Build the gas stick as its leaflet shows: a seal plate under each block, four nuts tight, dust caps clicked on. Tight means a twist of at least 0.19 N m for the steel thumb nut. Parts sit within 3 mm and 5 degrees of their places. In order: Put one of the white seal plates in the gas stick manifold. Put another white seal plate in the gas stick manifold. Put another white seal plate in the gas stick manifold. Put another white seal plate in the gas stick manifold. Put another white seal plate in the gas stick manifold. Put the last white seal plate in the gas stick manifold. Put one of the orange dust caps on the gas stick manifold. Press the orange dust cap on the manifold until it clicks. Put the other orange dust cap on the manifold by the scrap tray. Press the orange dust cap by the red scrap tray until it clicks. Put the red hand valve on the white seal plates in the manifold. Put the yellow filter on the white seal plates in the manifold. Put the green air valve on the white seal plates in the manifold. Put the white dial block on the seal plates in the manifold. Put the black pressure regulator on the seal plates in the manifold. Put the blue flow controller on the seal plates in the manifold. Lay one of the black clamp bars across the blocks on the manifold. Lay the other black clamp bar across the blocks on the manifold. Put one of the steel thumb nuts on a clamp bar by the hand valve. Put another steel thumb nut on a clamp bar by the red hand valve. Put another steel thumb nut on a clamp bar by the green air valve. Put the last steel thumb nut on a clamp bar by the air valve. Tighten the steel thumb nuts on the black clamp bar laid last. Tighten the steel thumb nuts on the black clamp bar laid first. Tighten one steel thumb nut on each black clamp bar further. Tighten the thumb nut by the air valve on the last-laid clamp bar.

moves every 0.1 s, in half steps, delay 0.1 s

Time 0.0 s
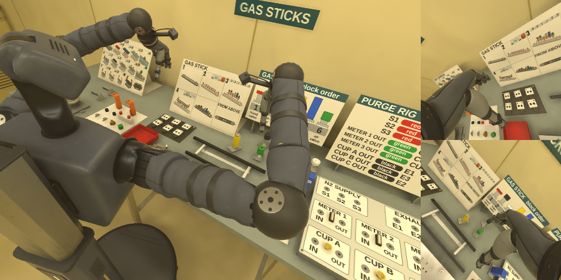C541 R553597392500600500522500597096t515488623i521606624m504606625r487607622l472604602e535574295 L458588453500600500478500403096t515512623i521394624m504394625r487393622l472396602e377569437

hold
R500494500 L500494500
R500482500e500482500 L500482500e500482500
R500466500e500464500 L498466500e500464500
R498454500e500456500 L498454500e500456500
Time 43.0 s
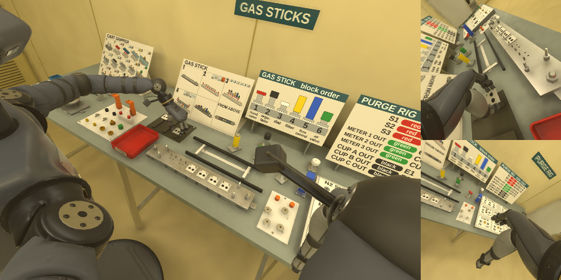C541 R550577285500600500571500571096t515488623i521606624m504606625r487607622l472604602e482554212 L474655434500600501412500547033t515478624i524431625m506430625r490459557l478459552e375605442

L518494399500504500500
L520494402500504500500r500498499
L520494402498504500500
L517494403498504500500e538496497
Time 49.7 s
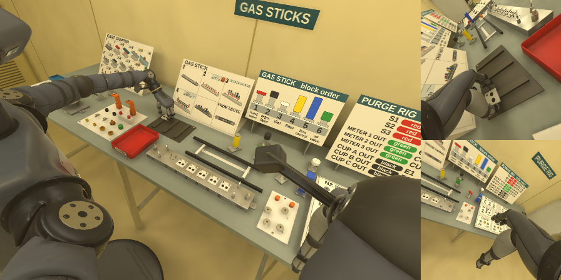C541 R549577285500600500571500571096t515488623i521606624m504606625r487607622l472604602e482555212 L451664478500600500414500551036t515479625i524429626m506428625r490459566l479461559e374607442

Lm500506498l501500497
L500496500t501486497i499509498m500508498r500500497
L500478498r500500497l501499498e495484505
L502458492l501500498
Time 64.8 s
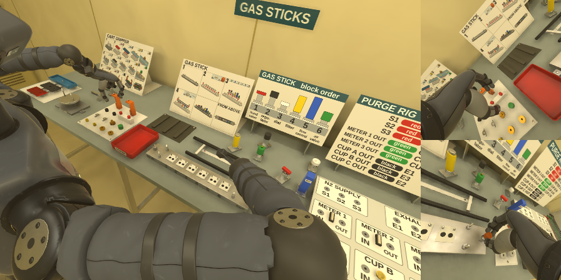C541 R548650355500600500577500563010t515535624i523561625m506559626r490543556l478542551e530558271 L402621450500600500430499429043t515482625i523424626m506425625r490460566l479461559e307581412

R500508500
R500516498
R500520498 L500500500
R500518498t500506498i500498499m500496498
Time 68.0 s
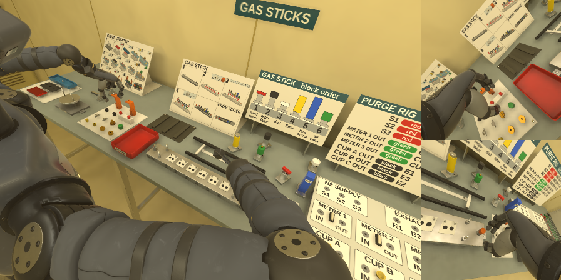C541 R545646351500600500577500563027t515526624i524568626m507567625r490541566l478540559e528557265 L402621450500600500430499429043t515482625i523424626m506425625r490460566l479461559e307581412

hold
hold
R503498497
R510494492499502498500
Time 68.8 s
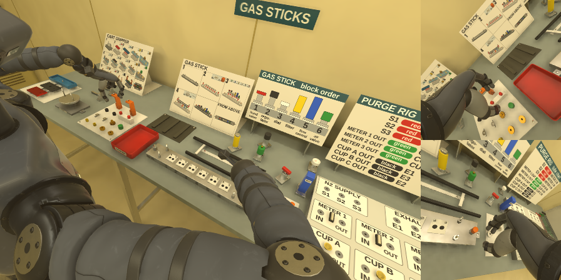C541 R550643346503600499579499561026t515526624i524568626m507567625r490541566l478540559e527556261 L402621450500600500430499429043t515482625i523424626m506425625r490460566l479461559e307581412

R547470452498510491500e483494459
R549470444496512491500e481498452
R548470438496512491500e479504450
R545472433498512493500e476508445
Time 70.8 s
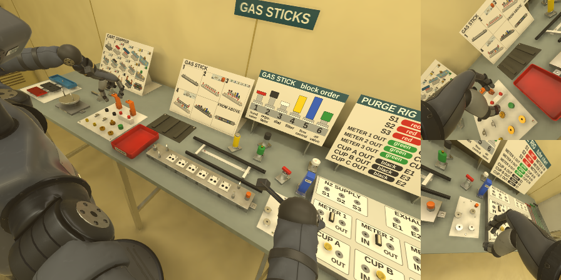C541 R569638320500600499579500561026t515526624i524568626m507567625r490541566l478540559e517591231 L402621450500600500430499429043t515482625i523424626m506425625r490460566l479461559e307581412

R488500534502484500500
R489498530500486500500e511512515
R492498525500490500500
R495496519500492500500
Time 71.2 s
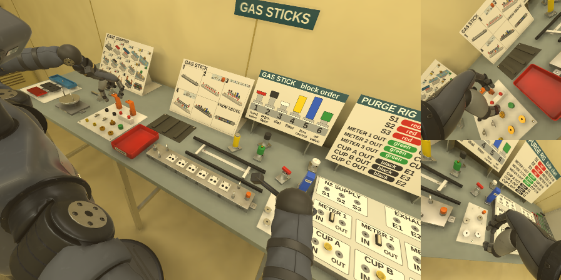C541 R567637326500600500573500569026t515526624i524568626m507567625r490541566l478540559e519594234 L402621450500600500430499429043t515482625i523424626m506425625r490460566l479461559e307581412

R495498511
R499498506500498500500
R500500502
hold
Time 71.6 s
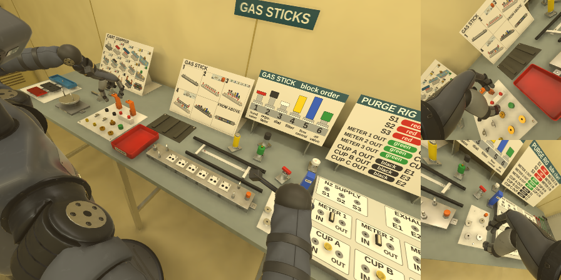C541 R567637328500600500571500571026t515526624i524568626m507567625r490541566l478540559e520596236 L402621450500600500430499429043t515482625i523424626m506425625r490460566l479461559e307581412

hold
R514512512500490500500m500501500
R528524527500480500500
R543538543502472500500
R553544552502464500500
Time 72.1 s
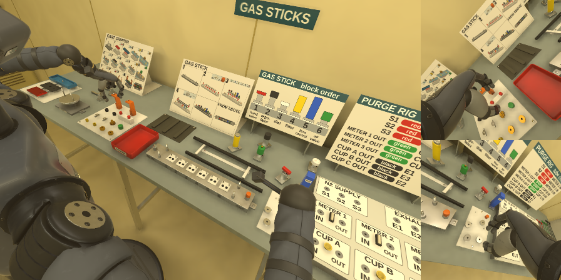C541 R569640331500600500565500576027t515526624i524568626m507568625r490541566l478540559e522599240 L401621450500600500430499429043t515482625i523424626m506425625r490460566l479461559e307581412

R558548557500460500500
R558548557500460498500
R557548555500462498500
R555544553500464498500
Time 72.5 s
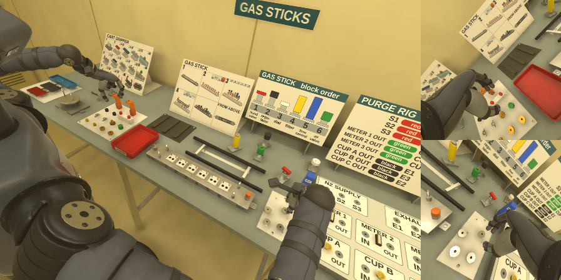C541 R583651344499600500538500593027t515526624i524568626m507568625r490541566l478540559e528612263 L402621450500600500430499429043t515482625i523424626m506425625r490460566l479461559e307581412

R543534543500470498500
R528524527500480498500
R514512512500490498500
hold
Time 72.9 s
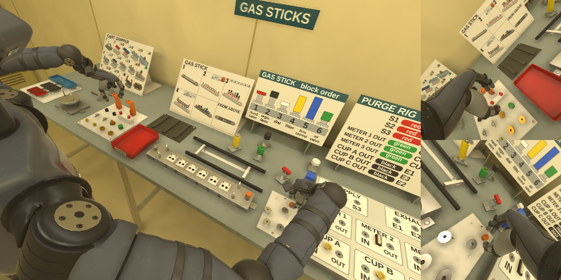C541 R591658353499600500519500598027t515526624i524568626m507568625r490541566l478540559e530614278 L402621450499600500430499429043t515482625i523424626m506425625r490460566l479461559e307581412

hold
hold
R502512500
R502524500
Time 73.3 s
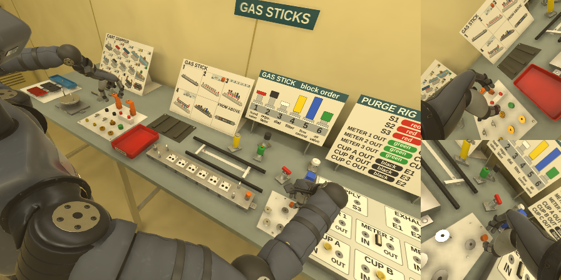C541 R591659353500600500519500598027t515526624i524568626m507568625r490541566l478540559e530614278 L402621450500600500430499429043t515482625i523424626m506425625r490460566l479461559e307581412

R500526500
R499520498
R500512498
R500504500
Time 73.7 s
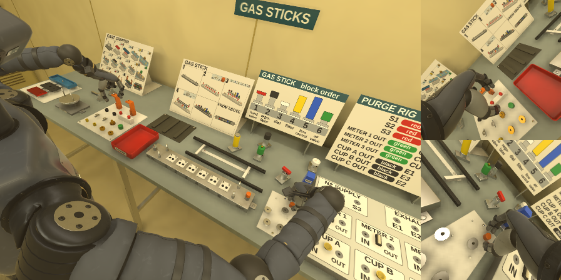C541 R591663353499600500519500598027t515526624i524568626m507568625r490541566l478540559e529616278 L402621450500600500430499429043t515482625i523424626m506425625r490460566l479461559e307581412

hold
Rt500504500i500494499m500495500
Rt500510500i500493499m500489500
Ri500493500m500494500
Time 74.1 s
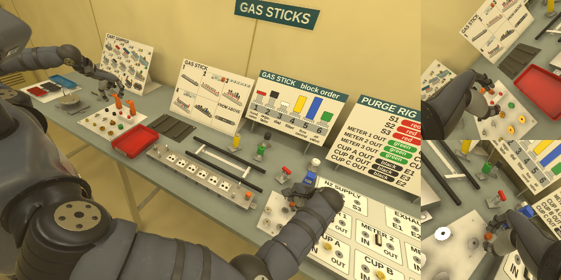C541 R591664353500600500519500598022t515528624i524565626m507566626r490541566l478540559e529616279 L402621450500600500430499429043t515482625i523424626m506425625r490460566l479461559e307581412

Rt500504500i500495500m500494500
Ri499500500m500498499
Rt500504498i499498499m500495498
Rt501511496i499497498m499494497r500500497l501500498
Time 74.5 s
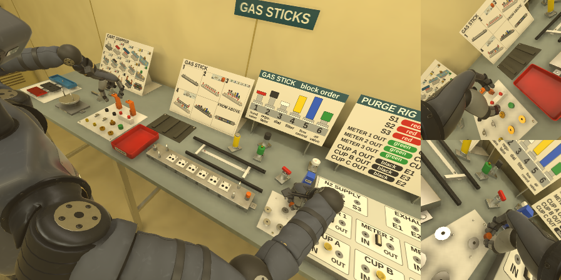C541 R591664353500600500519500598013t515532625i524560626m507560626r490541566l478540559e529616279 L402621450500600500430499429043t515482625i523424626m506425625r490460566l479461559e307581412

Rt501513495i499495498m499494497
R500496500t501512496l501501497
R500476500t500511497r500500497
R496452501t500510497m500494498l500500498e507478487
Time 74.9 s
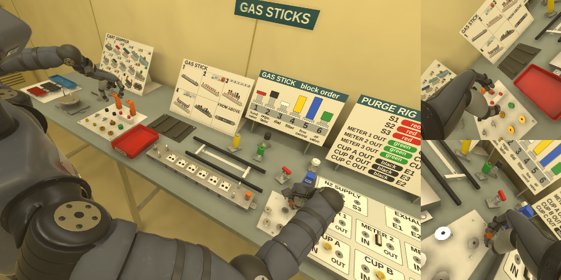C541 R591663353499600500519500598010t516535623i523560625m506559625r490541563l479540557e529615278 L402621450500600500430499429043t515482625i523424626m506425625r490460566l479461559e307581412

R482440506r500500497l500500498
R466440514
R444454526500498500500r500500497l500501498
R426472533500496500500
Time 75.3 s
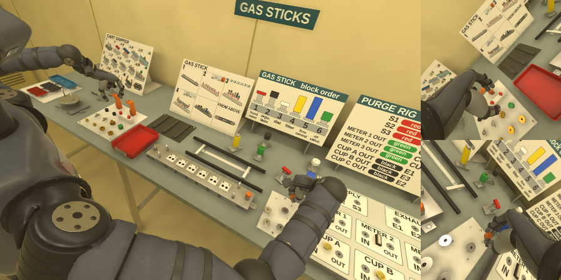C541 R588652354500600500519500598010t516535624i523560625m506559625r490541560l479540555e530612275 L402621450500600500430499429043t515482625i523424626m506425625r490460566l479461559e307581412

R412488538
R406494541500496500500r499501498l500501498
R402498540
R401498542500496502500
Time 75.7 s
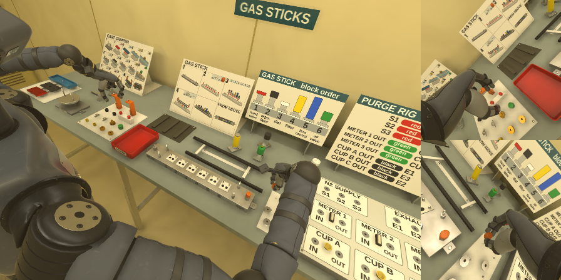C541 R567648363501600500516500599010t516535624i523560625m506559625r490541557l478542552e529614270 L402621450499600500430499429043t515482625i523424626m506425625r490460566l479461559e307581412

R403498542500496502500t499510497r500501499l500500499e498506508
R405496543500496500500e501504515
R403496542500496500500
R403496542501496502500
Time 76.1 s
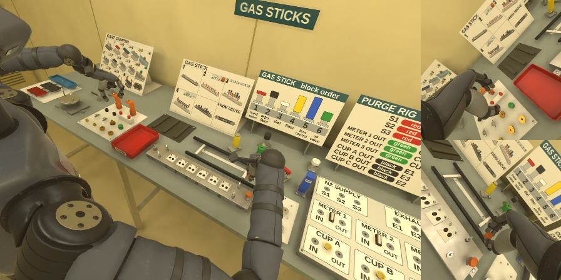C541 R545647372501600500513500599010t515535624i523560625m506559625r490542556l478542551e529616273 L402621450499600500430499429043t515482625i523424626m506425625r490460566l479461559e307581412

R403496542501496502500
R403498542
R403496542500496500500
R403496542500496500500
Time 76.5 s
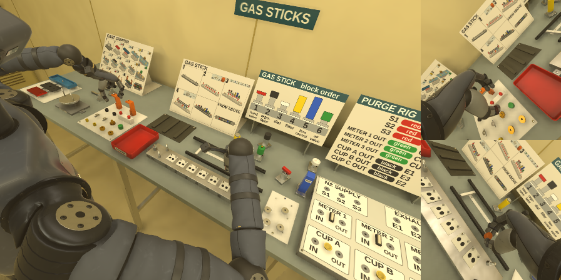C541 R524647382500600500511500599010t515535624i523560625m506559625r490542556l478542551e527620282 L402621450499600500430499429043t515482625i523424626m506425625r490460566l479461559e307581412

R404496540500496500500
R404496540500496500500
R403496542500496500500
R403498542500496500500
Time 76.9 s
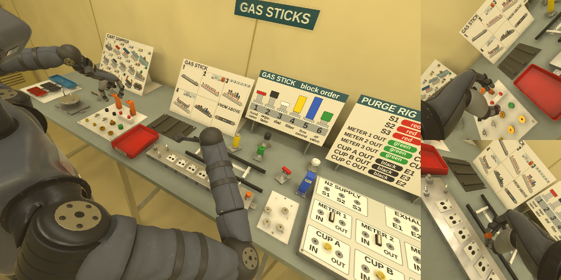C541 R505646390500600500508500600010t515535624i523560625m506559625r490542556l478542551e525623292 L402621450499600500430499429043t515482625i523424626m506425625r490460566l479461559e307581412

R405496543500496500500
R403496542
R403496542500496500500
R403498542e463500577
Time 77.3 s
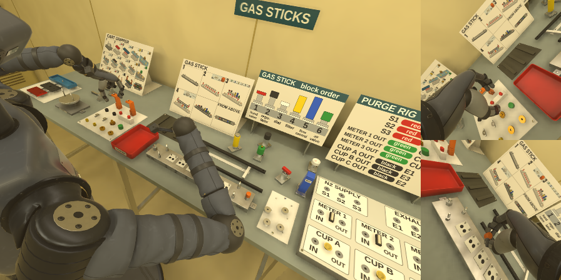C541 R481645400500600500505500600010t515535624i523560625m506559625r490542556l478542551e517626313 L402621450499600500430499429043t515482625i523424626m506425625r490460566l479461559e307581412

R403496542500496500500
R406496541
R413504536502498500500
R424512533502496500500
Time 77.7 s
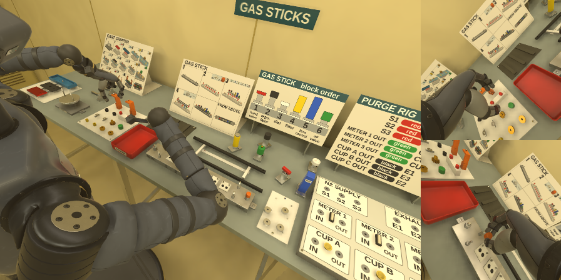C541 R460645409500600500503500600010t515535624i523560625m506559625r490542556l478542551e507626329 L402621450499600500430499429043t515482625i523424626m506425625r490460566l479461559e307581412

R452524519
R482532508
R496524499
hold
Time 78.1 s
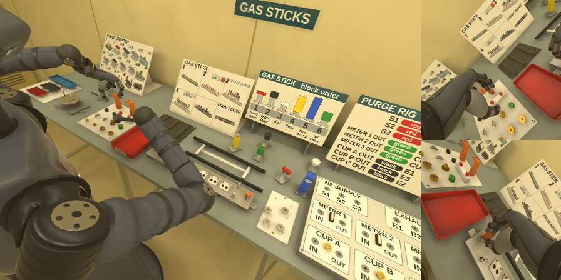C541 R451650413500600500501500600010t515535624i523560625m506559625r490542556l478542551e503629332 L402621450500600500430499429043t515482625i523424626m506425625r490460566l479461559e307581412

R500500500
hold
R500500500
R500508498
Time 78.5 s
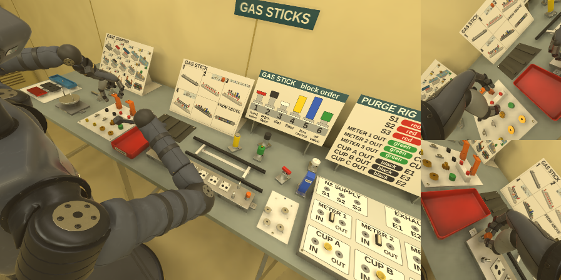C541 R451650413500600501501499600010t515535624i523560625m506559625r490542556l478542551e503629331 L402621450500600500430499429043t515482625i523424626m506425625r490460566l479461559e307581412

R501516496
R501518496
R500516498t500507498i500496499m500495498r500501500
R502510500t500503499i500499499m500498499r500501500
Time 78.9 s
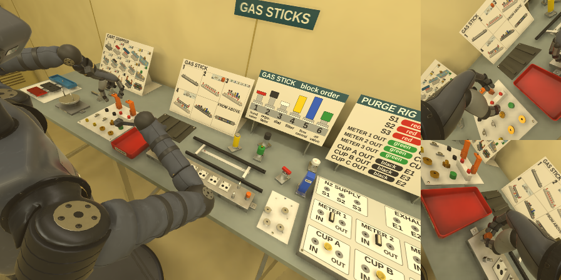C541 R451653412500600501501499600010t515535624i523560625m506559625r490542556l478542551e502631330 L402621450500600500430499429043t515482625i523424626m506425625r490460566l479461559e307581412

Rt500499500i500501500m500501500r500499500
Rt500498500i500503500m500502500r500499500
Rt500497500i500504500m500504500
R500502500t500496500i500504500m500504500
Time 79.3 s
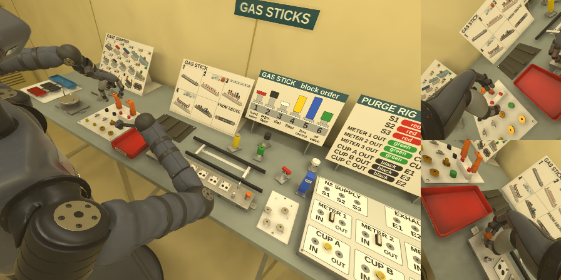C541 R451654412500600501501499600014t515533624i524562625m506561625r490542556l478542551e502631330 L402621450500600500430499429043t515482625i523424626m506425625r490460566l479461559e307581412

Rt500495500i500504500m500506500r500500503l501498504
Ri500503501r500499503l500499503
Rr500499507l501498506
Rt500498501l500500503
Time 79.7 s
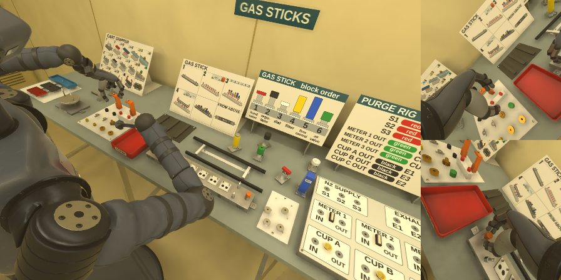C541 R451655412500600501501499600024t514528624i524567625m506567625r490541559l478540554e502631330 L402621450500600500430499429043t515482625i523424626m506425625r490460566l479461559e307581412

R500496498l500500503
R501478496r500500502l500500502
R504462493r500500502
R509472482t501500500r500500502
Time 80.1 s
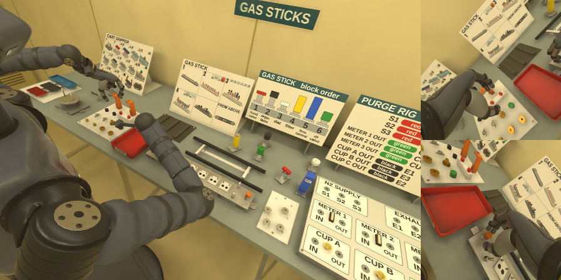C541 R452651412500600501501499600026t514526625i524567626m506567625r490541564l478540558e503629331 L402621450500600500430499429043t515482625i523424626m506425625r490460566l479461559e307581412

R511494474498500500500l501500501
R509508480
R504516491
R500520498l500499501
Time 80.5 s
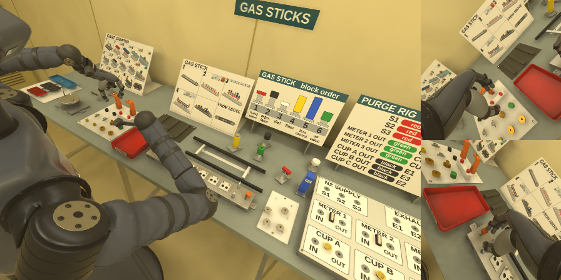C541 R453650408500600500501500600026t515526625i524567626m506567625r490541565l479540559e505630328 L402621450500600500430499429043t515482625i523424626m506425625r490460566l479461559e307581412

R498522500e503504495
R500522498
R501518496i501502501
R501504496
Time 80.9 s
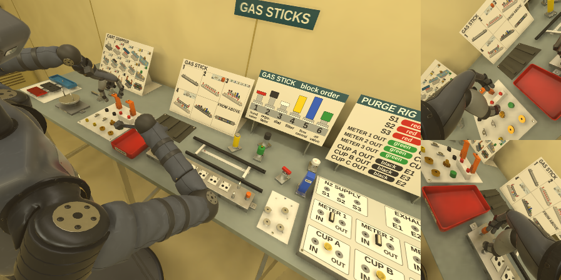C541 R453651408500600502501498600025t515526625i523566625m506567625r490541566l479539560e506630327 L402621449500600500430499429043t515482625i523424626m506425625r490460566l479461559e307581412

R500490498i501503501
R498474500
R498464500i499500500
R499476498
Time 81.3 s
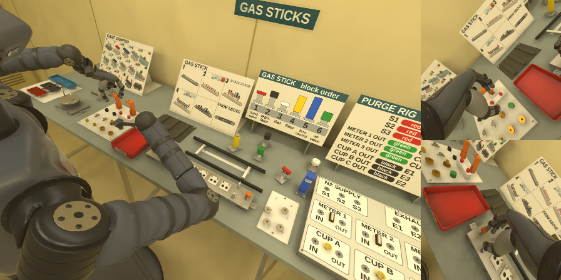C541 R454649408500600500501500600027t515526625i524568626m506567625r490541566l479539560e506629328 L402621450500600500430499429043t515482625i523424626m506425625r490460566l479461559e307581412

R500492498i500499500
hold
hold
R526500496500506500500t500497500i500503500m500504500
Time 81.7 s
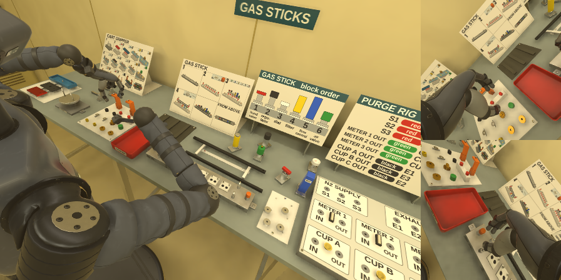C541 R453646408500600500501500600026t515526625i524568626m506567625r490541566l479539560e506628330 L402621450500600500430499429043t515482625i523424626m506425625r490460566l479461559e307581412

R556500491500512500500t500494500i500505500m500506500
R581498487500516500500t500495500m500505500
R599498483500518500500
R607498483500520500500
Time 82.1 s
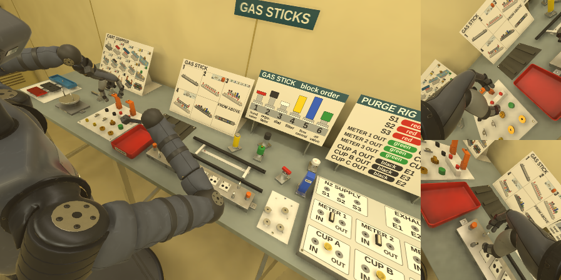C541 R467645406500600500511500599036t515521625i524572626m506573625r490541566l479539560e512627321 L402621450500600500430499429043t515482625i523424626m506425625r490460566l479461559e307581412

R607500483500520500500
R607498483500522500500
R607498483500522500500e531484450
R607498483500520500500
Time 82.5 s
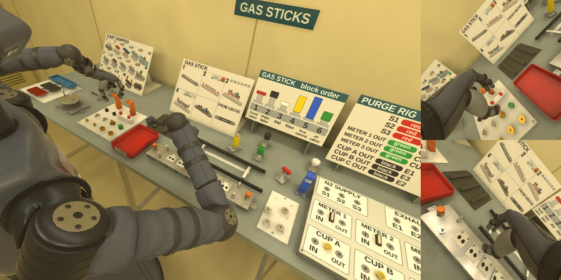C541 R488645402500600500524500597037t515521625i524573626m506573625r490541566l479539560e518626312 L402621450500600500430499429043t515482625i523424626m506425625r490460566l479461559e307581412

R608498481500520498500
R608498481500522498500
R607500483500522500500
R605498482500520500500
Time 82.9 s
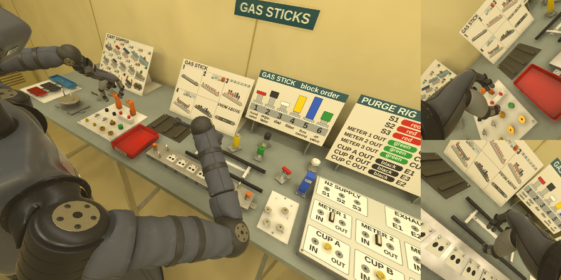C541 R514645398500600500542500591037t515521625i524573626m506573625r490541566l479539560e524622301 L402621450500600500430499429043t515482625i523424626m506425625r490460566l479461559e307581412

R607498483500520500500
R607498483500522500500
R608498481500522498500
R605498482500520498500
